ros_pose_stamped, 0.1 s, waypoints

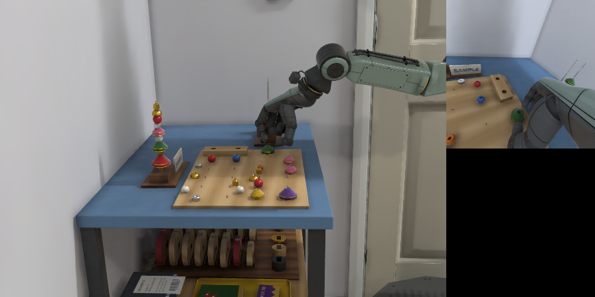R 504 97 793, 20 23 -95, 76 -65 0, 24, tips 23 27 129, 22 86 131, 8 52 89, -13 49 80. Base. Camera 276 1308 1155, 27 -92 -29, -96 -27 -4
pose: {position: {x: 0.5037, y: 0.0969, z: 0.7926}, orientation: {x: -0.897, y: -0.415, z: -0.141, w: 0.066}}
gripper: {position: 0.0238}
thumb: {thumb_x: 0.0225, thumb_y: 0.0266, thumb_z: 0.1290}
index: {index_x: 0.0221, index_y: 0.0865, index_z: 0.1310}
middle: {middle_x: 0.0083, middle_y: 0.0524, middle_z: 0.0890}
ring: {ring_x: -0.0133, ring_y: 0.0489, ring_z: 0.0795}
base: {forward: 0.0000, left: 0.0000, turn_left: 0.000}

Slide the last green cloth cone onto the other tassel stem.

pose: {position: {x: 0.5146, y: 0.0939, z: 0.7852}, orientation: {x: -0.897, y: -0.414, z: -0.141, w: 0.066}}
gripper: {position: 0.0237}
thumb: {thumb_x: 0.0225, thumb_y: 0.0268, thumb_z: 0.1290}
index: {index_x: 0.0220, index_y: 0.0865, index_z: 0.1309}
middle: {middle_x: 0.0083, middle_y: 0.0524, middle_z: 0.0884}
ring: {ring_x: -0.0132, ring_y: 0.0488, ring_z: 0.0790}
base: {forward: -0.0009, left: 0.0000, turn_left: 0.000}
